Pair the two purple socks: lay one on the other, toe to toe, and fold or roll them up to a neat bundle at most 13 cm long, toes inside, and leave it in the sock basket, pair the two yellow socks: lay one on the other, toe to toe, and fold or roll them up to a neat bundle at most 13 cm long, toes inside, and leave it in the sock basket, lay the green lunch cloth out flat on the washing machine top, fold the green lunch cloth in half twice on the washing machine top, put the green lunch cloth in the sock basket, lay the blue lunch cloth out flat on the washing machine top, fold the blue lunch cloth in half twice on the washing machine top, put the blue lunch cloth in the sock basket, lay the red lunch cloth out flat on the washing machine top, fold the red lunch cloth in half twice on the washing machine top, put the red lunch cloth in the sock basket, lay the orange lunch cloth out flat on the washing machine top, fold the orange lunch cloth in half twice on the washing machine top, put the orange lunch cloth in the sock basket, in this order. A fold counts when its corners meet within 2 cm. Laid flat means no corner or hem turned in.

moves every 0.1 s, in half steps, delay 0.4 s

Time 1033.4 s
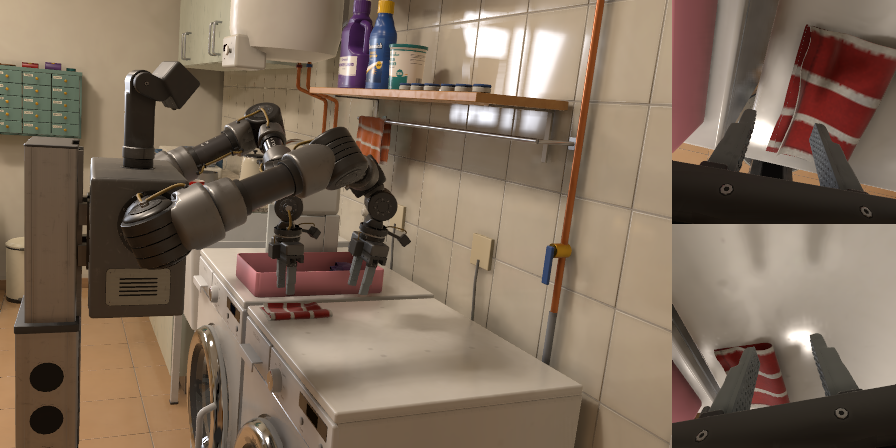C511 R523611636484599504543510410050e503527578 L479620653503600501543500410053e454519701

R498496484498510500500 L492502474504502504500e514490464
R500496478498514498497 L490502466506504504500
R500494472498520498500 L488502458508506506500
R498494468498522496500 L486502452508506506500
R498494462498526496500 L488504454508504506500
R498494458496530496500 L486506456506504506500
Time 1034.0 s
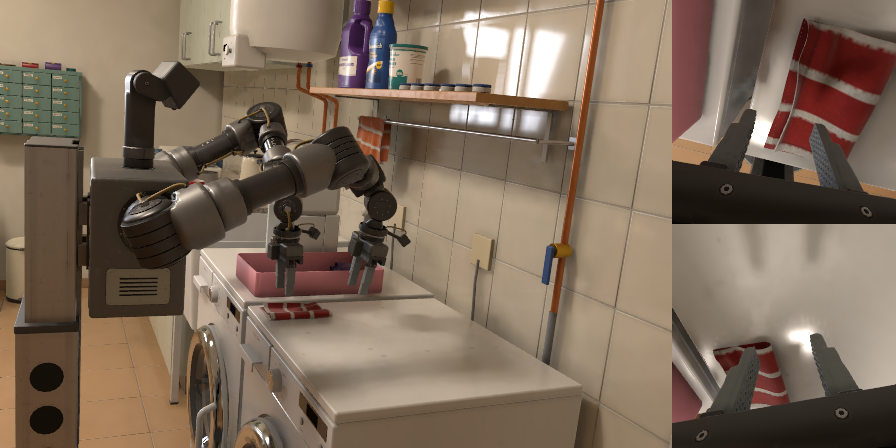C511 R523610634484599504539510408050e504527575 L478620649501600504542503409053e457518694

R500492454496534496500 L488506464504502506500
R500490452496534496500 L490506472504502504500
R498490450496534496497 L494508482
R498492448496536496500e510490448 L494512486
R498492448496538496500e506486448 L496518492
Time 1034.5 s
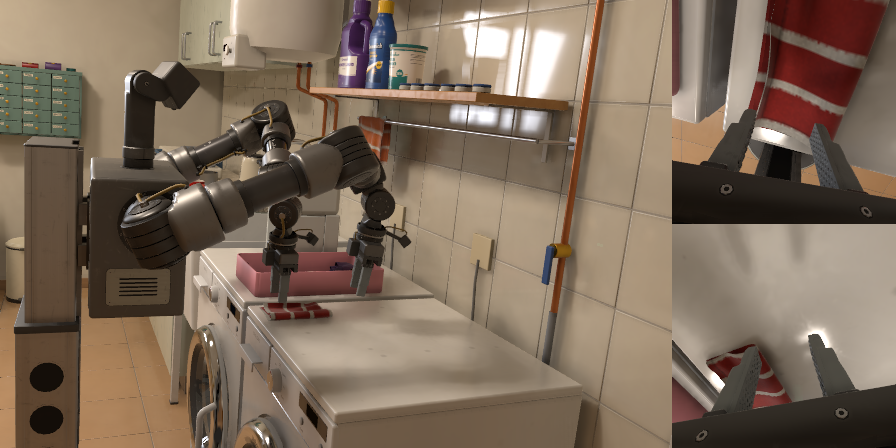C511 R522609625488599505517507402047e509525563 L474621638497599510538511408053e463518680

R498492448496538496500 L496522494
R498490448494536496500e500484454 L496524494
R498492448496534496500e494476458 L496522492
R498492452496532496500 L498516496
R498492454496532496500 L498512498
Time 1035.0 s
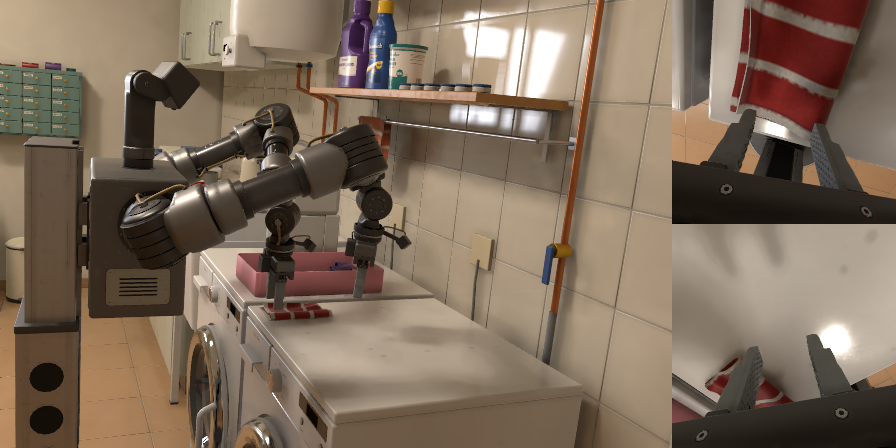C511 R522607612494600504486503401044e511523549 L473624634496599512538513408053e465521676

R498492460496528498497
R498494464496526498500
R500494470498522498500e496490478 L502494500
R500496474498518498500e492484482 L506488502
R498496482498512498500 L510482504
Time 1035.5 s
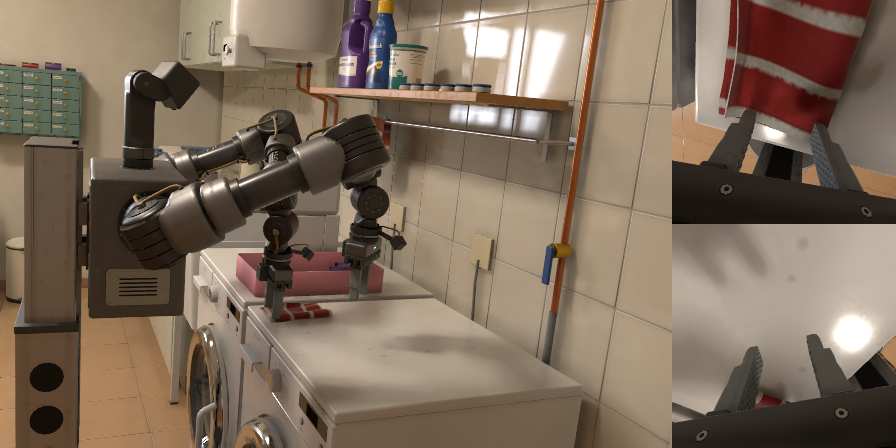C511 R522605600498600502457501410044e511519539 L472629633496599512538512408053e467524675

R498498490498506500500 L512478506
R500498496 L516480508
R500500498500502500500 L520484510
L526494512
L528500512
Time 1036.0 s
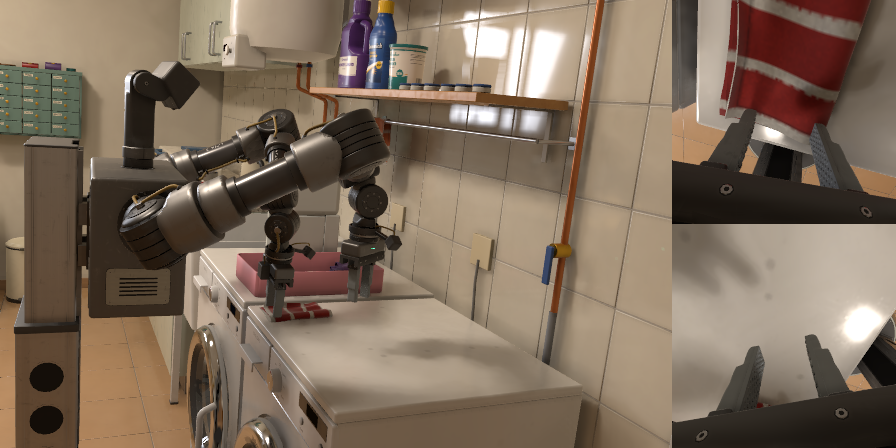C511 R521604594500600501444501417041e510517535 L473627633496599512538512408053e466522675

L528504512
L526506512
L518510508
L510512504
L504514502
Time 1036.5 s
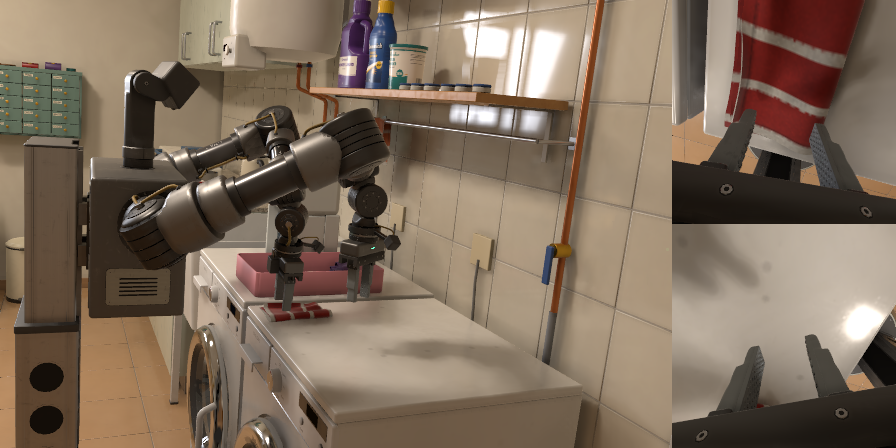C511 R521603593500600500443500418041e510517534 L480624636495599512538512408053e465521677

L504516500
L502514500
L502510500
L500506500
Le500498496
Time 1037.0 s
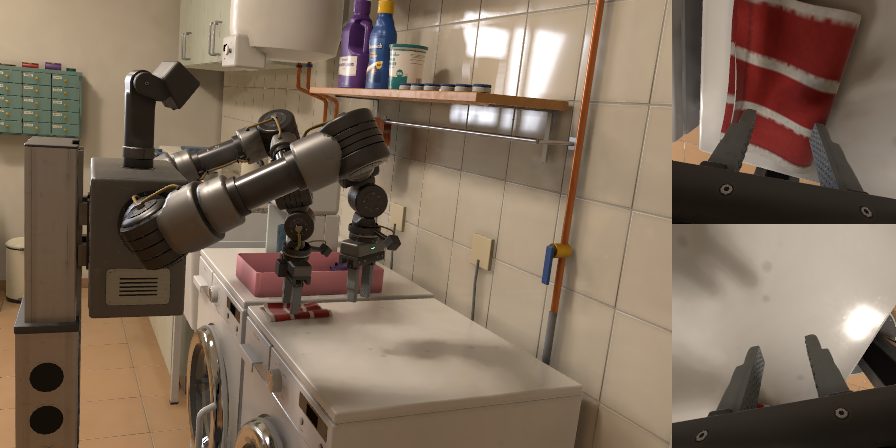C511 R521603593500600500443500418041e510517534 L483627638495599512538512408053e467524677

hold
hold
hold
hold
L500498500
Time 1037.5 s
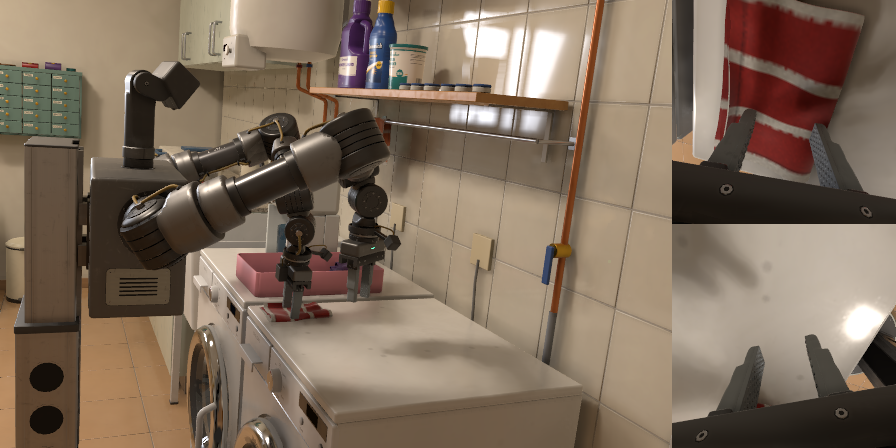C511 R521604593500600500443500418041e510517534 L483629637495599512538512408053e467525677

L502494502
L506488502
L510482504
L512478506
L516480508
L520486510
L524494512
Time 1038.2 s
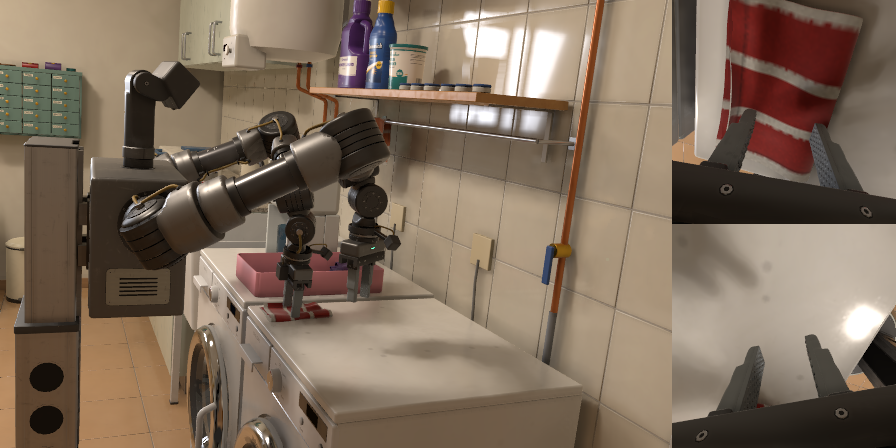C511 R521604593500600500443500418041e510517534 L484627638496599512538512408053e466523677

L528500512
L530504512
L526506512
L518508508
L510512504
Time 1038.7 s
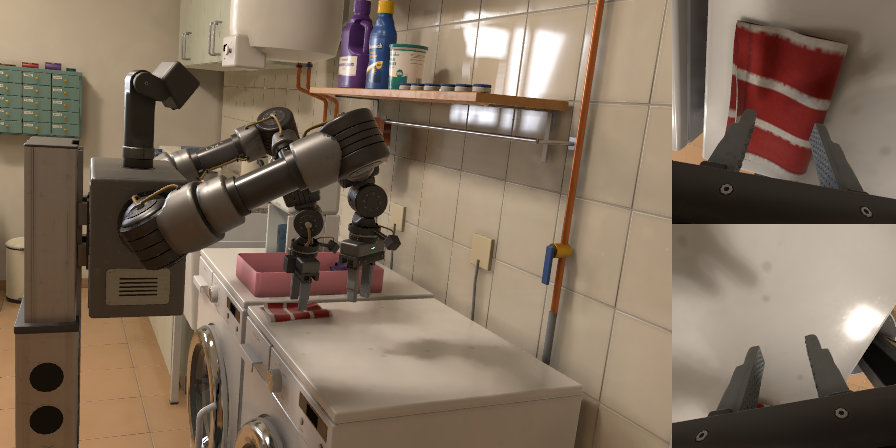C511 R521603593500600500443500418041e510517534 L489624640495599512538512408053e466522678

L504516500
L502518500
L502514500
L502510500
hold
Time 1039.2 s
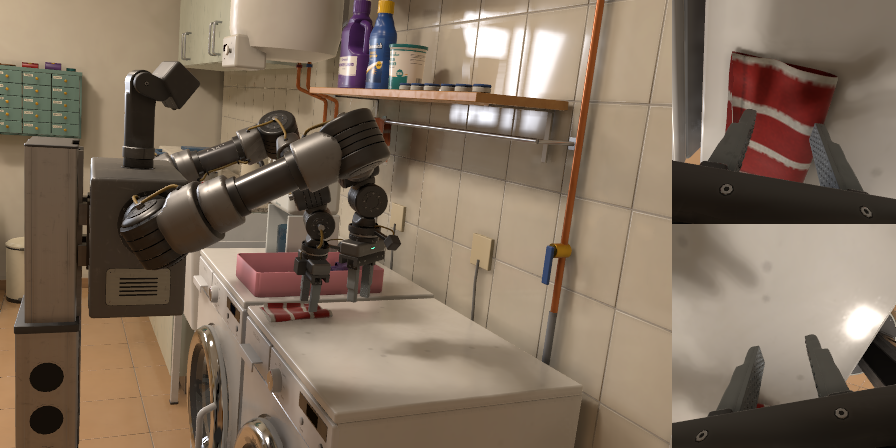C511 R521603593500600500443500418041e510517534 L494626642495599512538512408053e467525677

hold
L498494502
L496488504
L494480504
L492476504e488476504
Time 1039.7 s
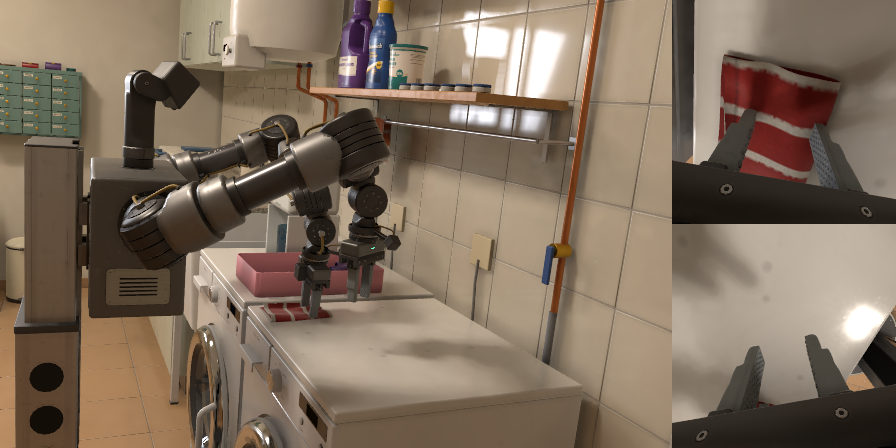C511 R521604593500600500443500418041e510517534 L494629642495599512538512408053e468526677

L492476506
L490478508
L486484510498500500500
L482488514496498498500
L476492518494496498500
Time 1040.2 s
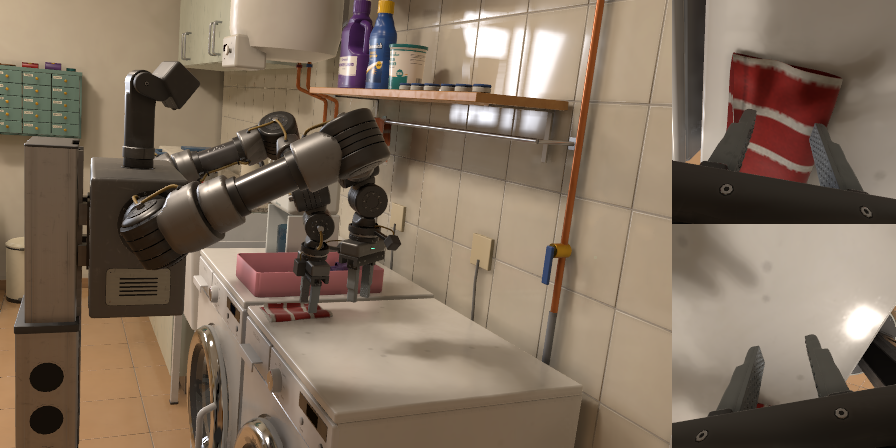C511 R521603593500600500443500418041e510517534 L493625643496599512538512408053e465522678

L472492522494496498500
L470492524492496496500
L468494524490496496500
L470494524490496498500
L474496522492496498500
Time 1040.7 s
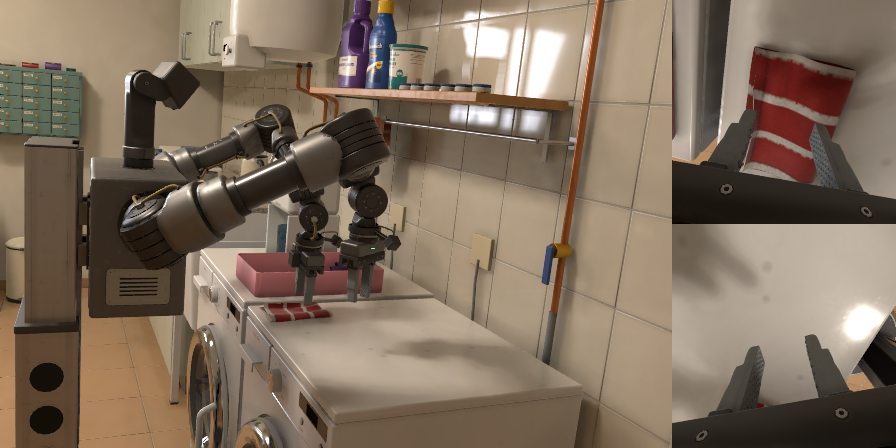C511 R521604593500600500443500418041e510517534 L490621646497600509539510408053e463520684

L482496516494496498500
L486498510
hold
hold
L500500500500500500500
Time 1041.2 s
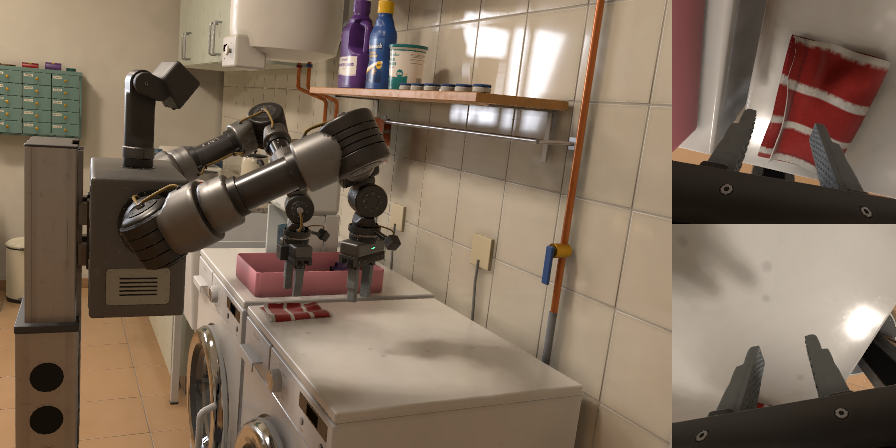C511 R521603593500600500443500418041e510517534 L482620652499600502542502409053e456519697

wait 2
L494500496500500500496
L490502488500502500492
L484504480500504500500
L478506472500506500488e508496482
L472508466500508500500e510496476
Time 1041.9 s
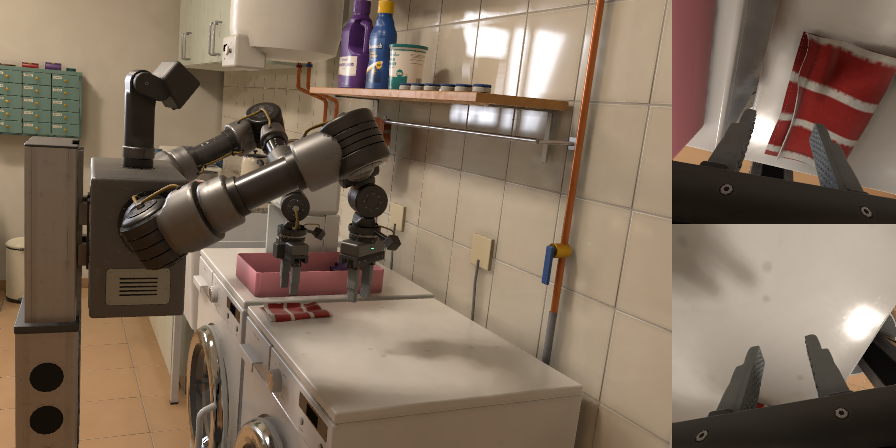C511 R521604593500600500443500418041e510517534 L480620653500600500543500410053e455519700

L470510464500508500489e514498474
L472510464500508500500
L474510468500506500496
L480512476500506500500
L486510482
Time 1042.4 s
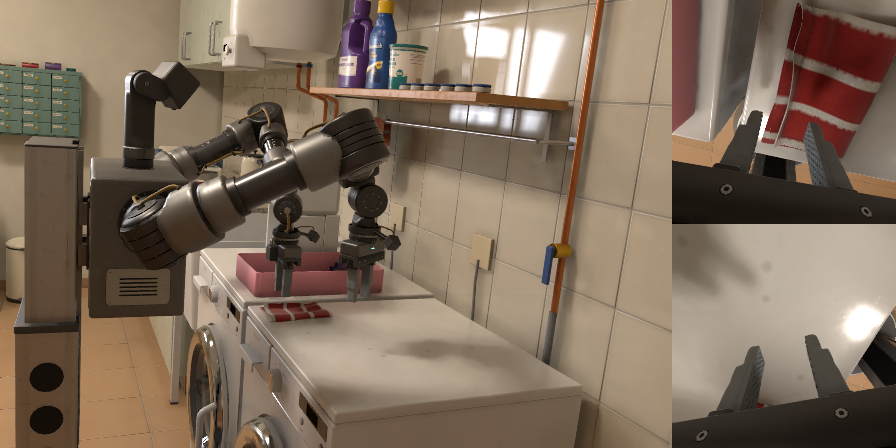C511 R521604593500600500443500418041e510517534 L475621647500600500539500408037e457519695

L492510490
L496510498
L500510502
L500508502
L500508502
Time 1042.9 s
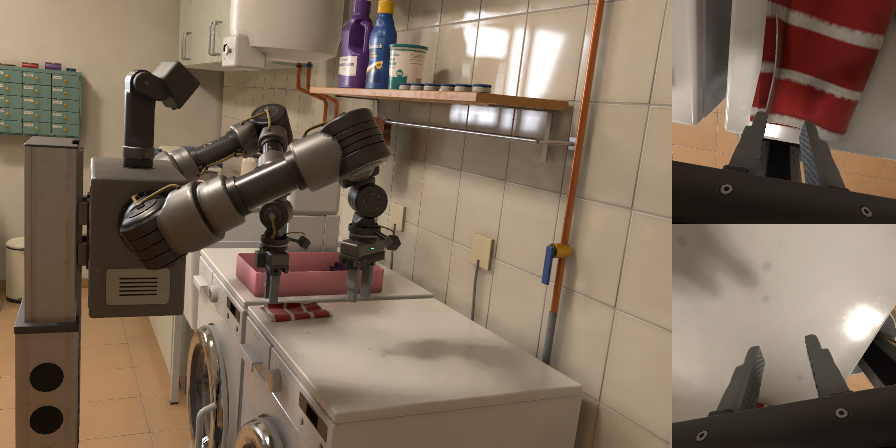C511 R521604593500600500443500418041e510517534 L470624640500600501535500406033e460520691

L498508502
L498510504
L498510506
L498510506
L498510504
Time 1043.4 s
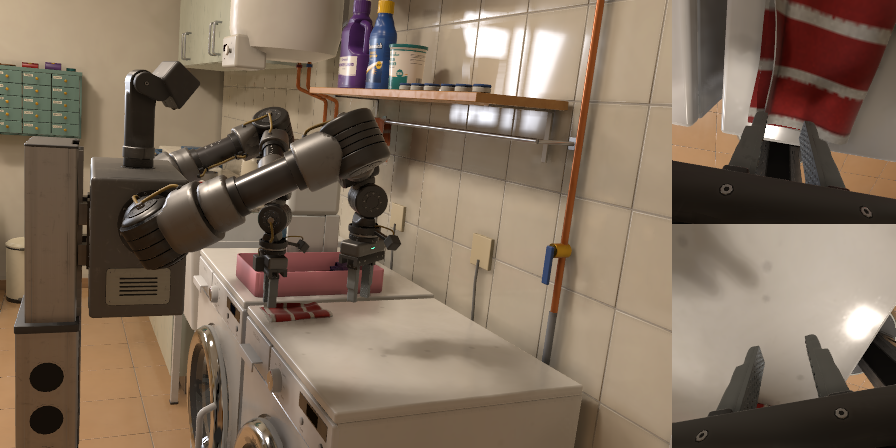C511 R521604593500600500443500418041e510517534 L470626641500600500535500406033e461522691

L498510502
L500510502
hold
L500502500
hold
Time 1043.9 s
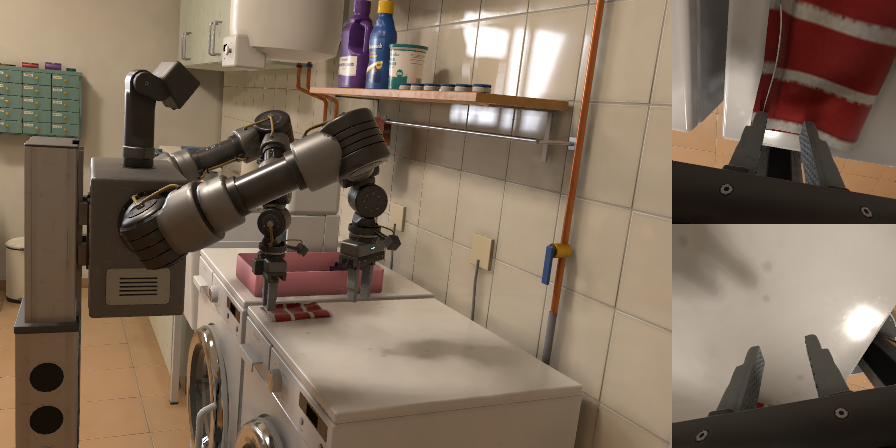C511 R521604593500600500443500418041e510517534 L469629642500600500535500406033e462525692

L500500500500500500497
hold
hold
L498500502
L498500502500500500497
L498500504
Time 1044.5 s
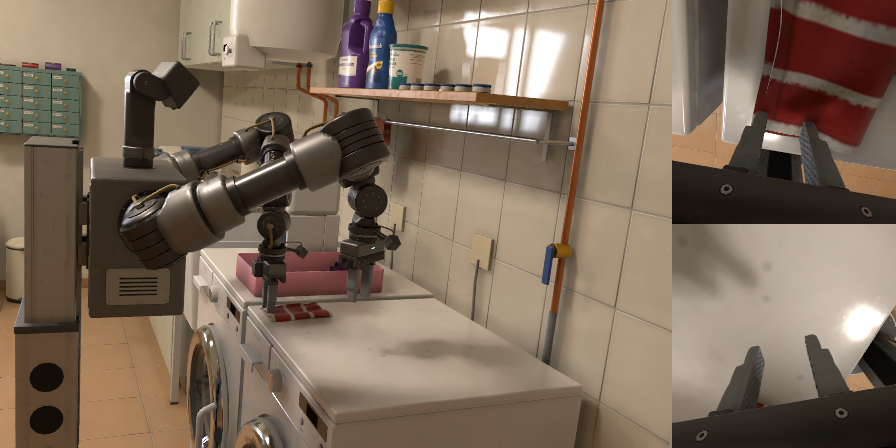C511 R521604593500600500443500418041e510517534 L469630642500600500535500406030e462525692

L498500504500500500497
L498500504
hold
L500502502
L500502502500500500497
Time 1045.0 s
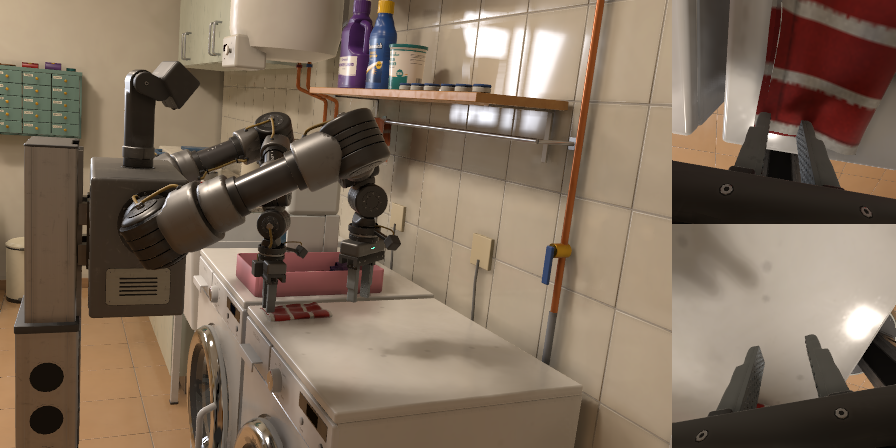C511 R521604593500600500443500418041e510517534 L469630642500600500535500406024e462525692

hold
L498500502
hold
hold
hold
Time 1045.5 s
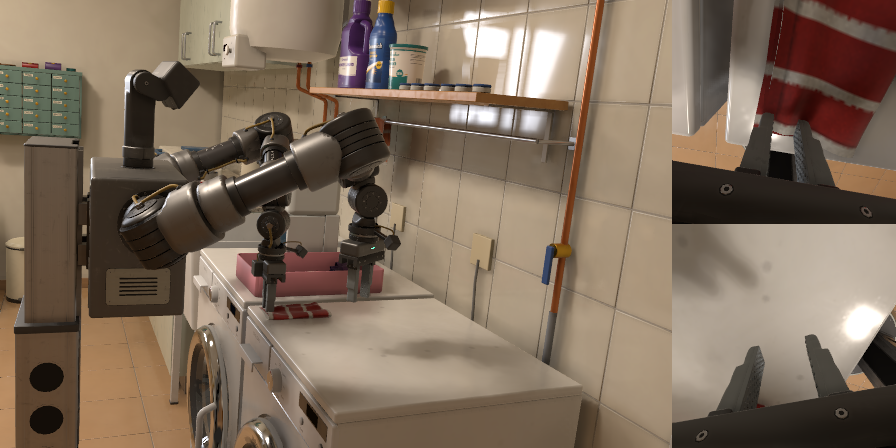C511 R521603593500600500443500418041e510517534 L469630643500600500535500406021e462525693

hold
L500502500
L500502500500500500497
hold
L500502502
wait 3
L498502502500500500497
hold
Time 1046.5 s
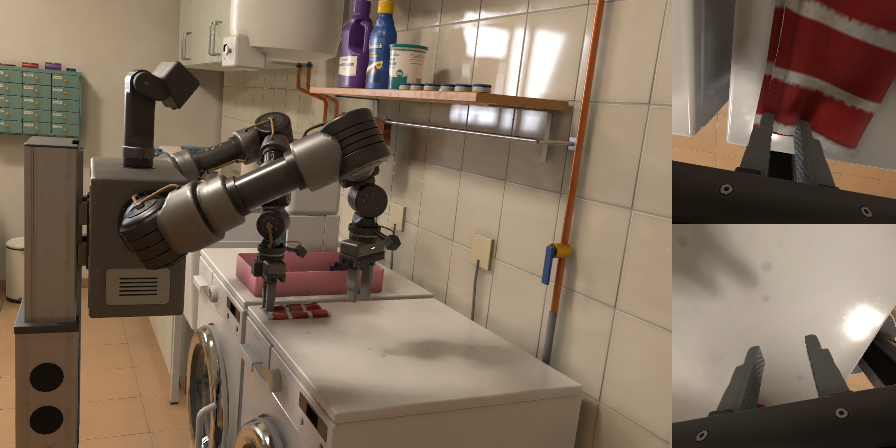C511 R521603593500600500443500418041e510517534 L469630643500600500535500406019e462525693

L498502504500500500497
L498502504
L498502506
hold
L498502504500500500496
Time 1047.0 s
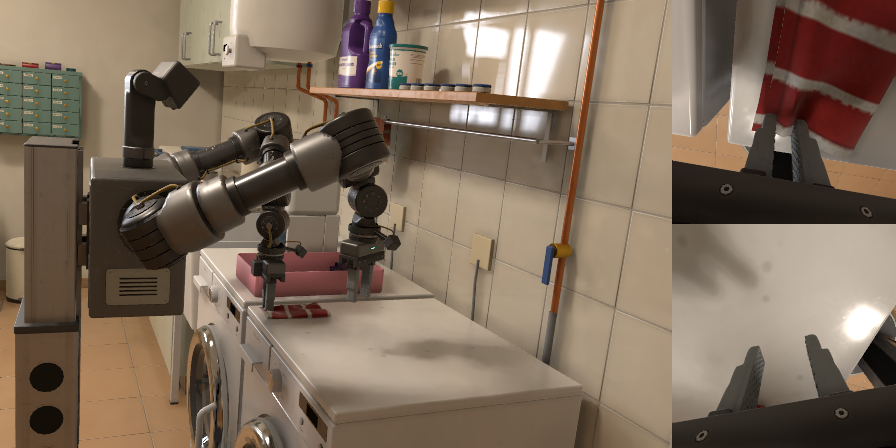C511 R521603593500600500443500418041e510517534 L469630644500600500535500406014e461525694

hold
hold
hold
hold
hold
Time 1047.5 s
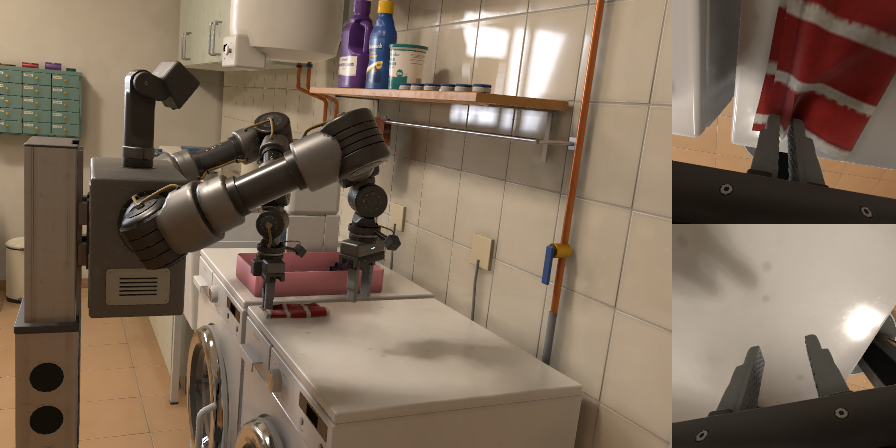C511 R521603593500600500443500418041e510517534 L468630644500600500535500406010e461525695

L500502502500500502504
hold
L500502500500500500500
hold
L500502500500500500496
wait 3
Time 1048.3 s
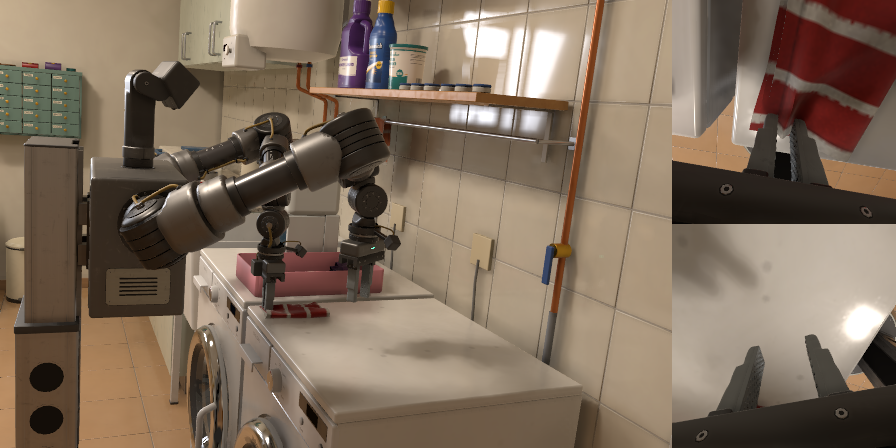C511 R521604593500600500443500418041e510517534 L468630644500600500535500406014e461525695

hold
L500500500
L500496500500500500503
L500494500
L500492500500500500513
L500492500
L500494498500500500511
L500494496
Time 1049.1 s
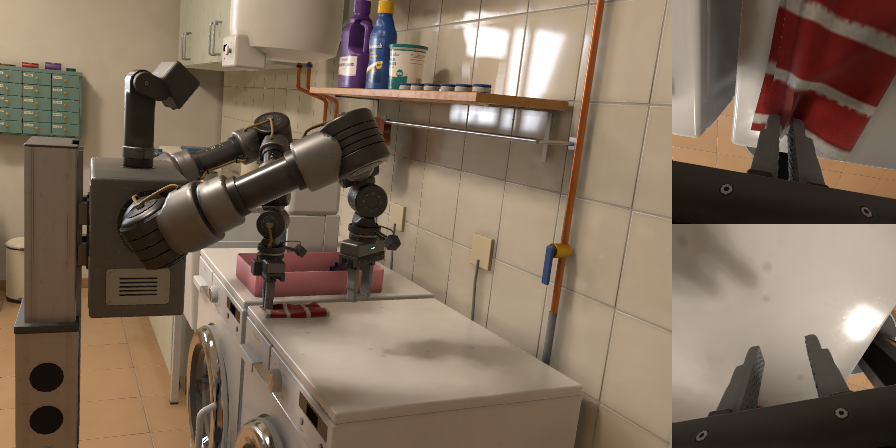C511 R521604593500600500443500418041e510517534 L469629645500600500535500406013e461525695

L500494496500500500510
L502494498
L502494498
L504490504
L508488510500500500504e490486504
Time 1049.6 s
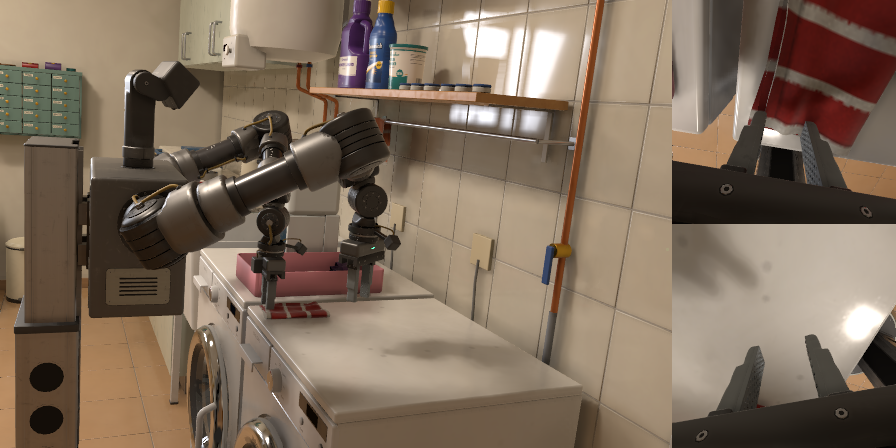C511 R521603593500600500443500418041e510517534 L469628644500600500535500406035e460524695

L516486518
L524484524
L530480528
L530482532500500500503
L530482530
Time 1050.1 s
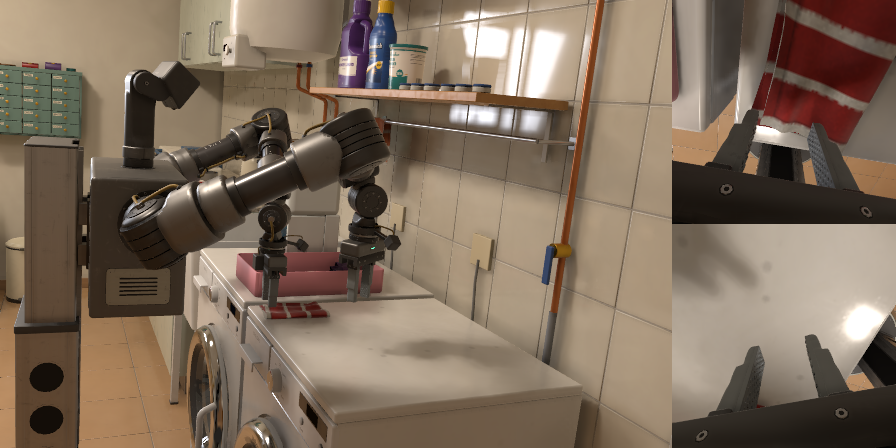C511 R521603593500600500443500418041e510517534 L470626645500600500535500406049e459522695

L526484528
L520488522
L514492514
L508496508
hold
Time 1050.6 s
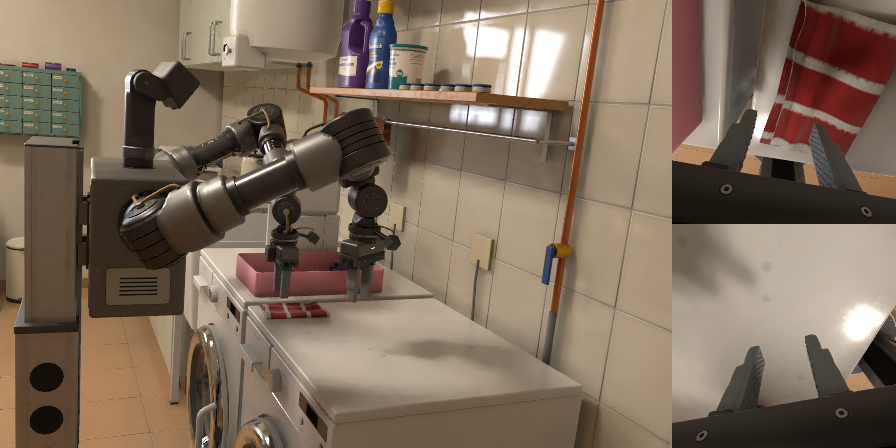C511 R521604593500600500443500418041e510517534 L477621652500600500535500406052e454520701

hold
hold
L502502492
L504502484502502500500
L510504474
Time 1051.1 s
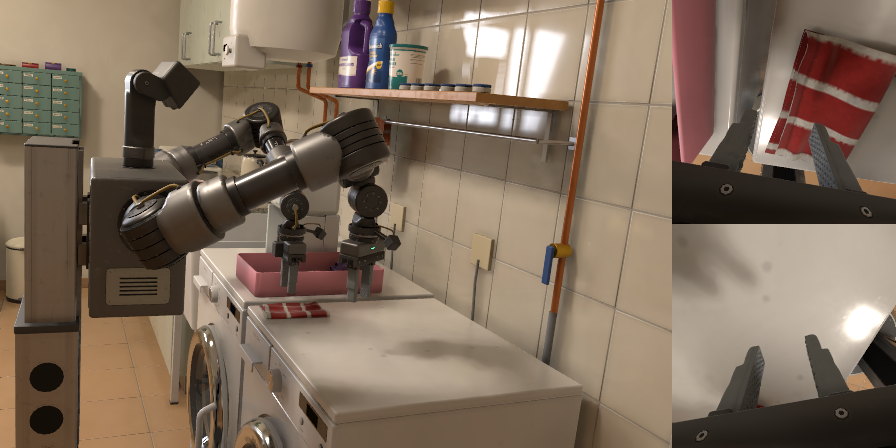C511 R521604593500600500443500418041e510517534 L480620655500600500535500406052e453519702

L514506464504502502500
L518510456504502502500e530502444
L520510450506504502497
L522512448506504502500
L520512448504504502500
L518514452504504502500
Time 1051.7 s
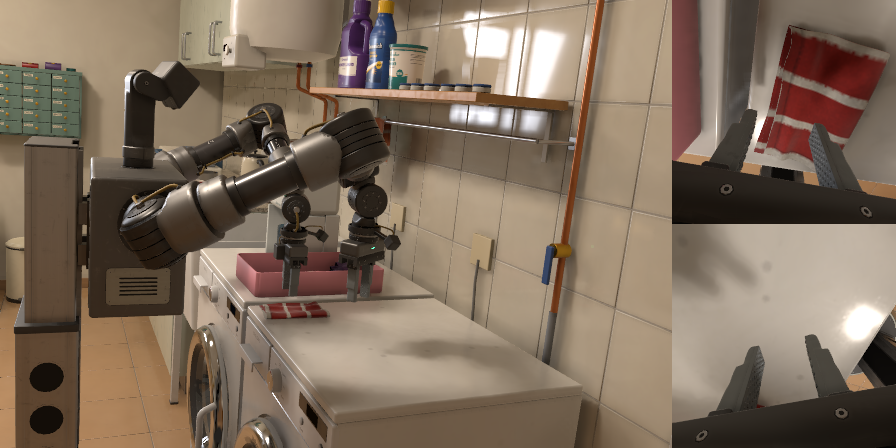C511 R521603593500600500443500418041e510517534 L482621649499600502534502406052e458520694

L516514460
L512514470504502500500
L508512480
L504514490504500500500
L502514498
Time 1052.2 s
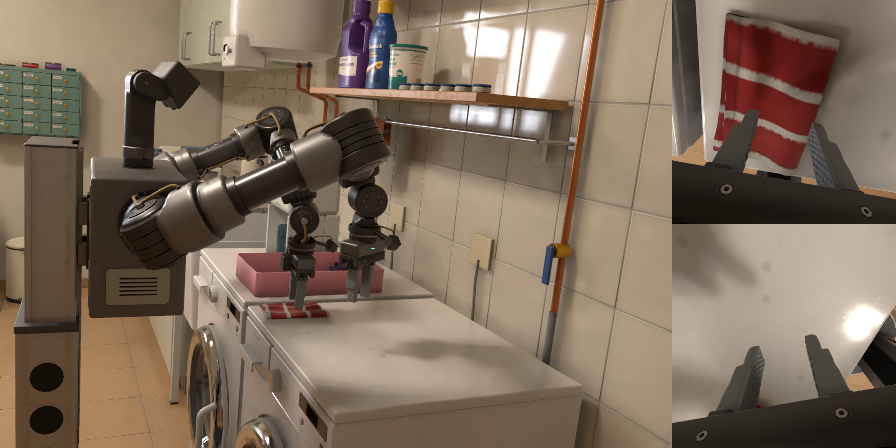C511 R521604593500600500443500418041e510517534 L487624638497600506530506405049e464522681

L500516500502500500500
L500516500
L498514500
L500512500502500502496
hold
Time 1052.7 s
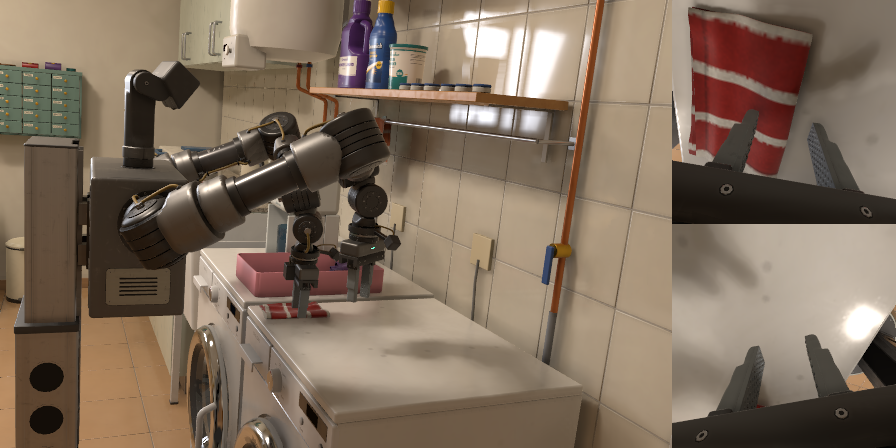C511 R521604593500600500443500418041e510517534 L489628633497600509530510405049e468525674

L500502502500500500496
L498500504
L498500504500500500496
L498500504502500500500
L498500504502500500495
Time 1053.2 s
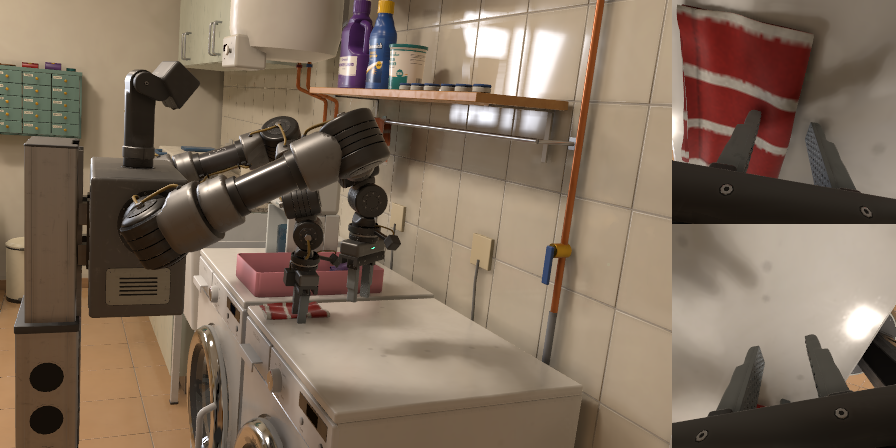C511 R521603593500600500443500418041e510517534 L489630633496599510530511405041e469527673

L498500506502500502500
L498498506
L498498506496500498500
L498498504488500494496
L498498504480500492494
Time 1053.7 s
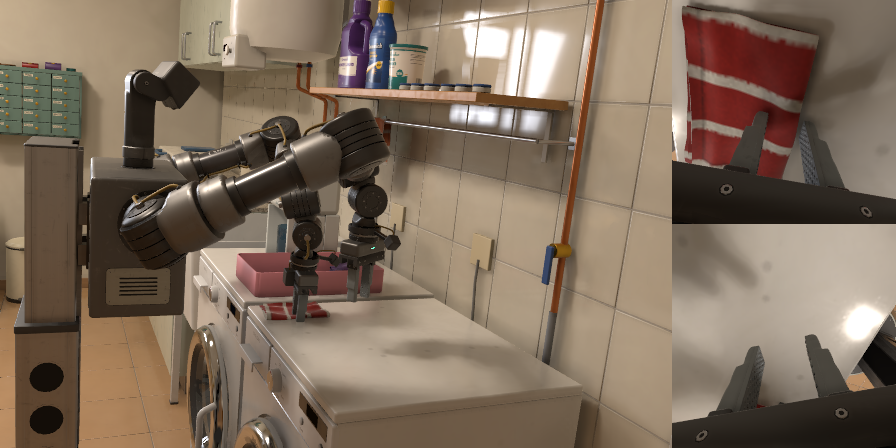C511 R521604593500600500443500418041e510517534 L488631634496599511530511405032e469527673

L498496504478500492496e483504566
L498496504480500492500
L500496502482500494497
L500498502
L498500502
